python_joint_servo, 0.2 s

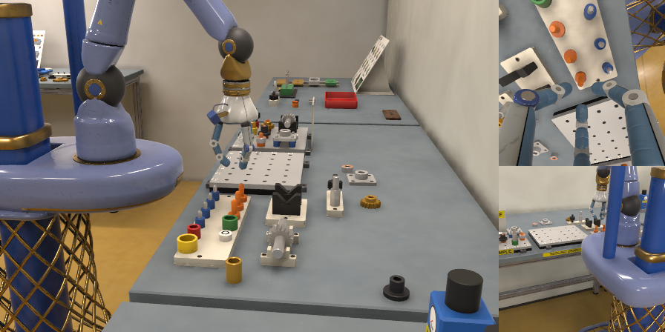R joints -8 11 -18 130 6 40 -142, 388 -54 101, 0 0 -100, -60 80 0, 31, tips 0 -24 147, 21 12 147, -20 11 146. Torso joints 530. Base. Camera 578 -1182 446, -14 94 -30, 99 14 -1
arm.servo_j([-0.133, 0.197, -0.322, 2.261, 0.102, 0.698, -2.478])
arm.gripper.move(0.031)
arm.move_thumb(0.000, -0.024, 0.147)
arm.move_index(0.021, 0.012, 0.147)
arm.move_middle(-0.020, 0.011, 0.146)
torso.move(0.530)
base.move(0.000, 0.000, 0.000)

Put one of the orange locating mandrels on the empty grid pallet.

arm.servo_j([-0.115, 0.214, -0.299, 2.263, 0.105, 0.680, -2.580])
arm.move_middle(-0.021, 0.012, 0.147)
